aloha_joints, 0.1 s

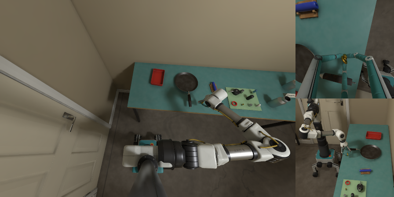R joints 10 95 -29 123 73 -63 -116, 448 -511 918, 20 -6 -98, -87 46 -21, 11, tips 0 -13 199, 9 7 199, -10 5 199. Torso joints 401. Base. Camera 47 -10 1903, 41 1 -91, 1 -100 -1
[0.181, 1.657, -0.503, 2.142, 1.277, -1.106, -2.030, 0.06, 0.000, -0.013, 0.199, 0.009, 0.007, 0.199, -0.010, 0.005, 0.199, 0.401, 0.000, 0.000, 0.000]

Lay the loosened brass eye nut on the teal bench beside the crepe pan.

[0.257, 1.414, -0.420, 2.012, 1.304, -1.443, -1.757, 0.00, -0.001, 0.006, 0.192, -0.007, -0.010, 0.190, 0.008, -0.006, 0.191, 0.401, 0.000, 0.000, 0.000]
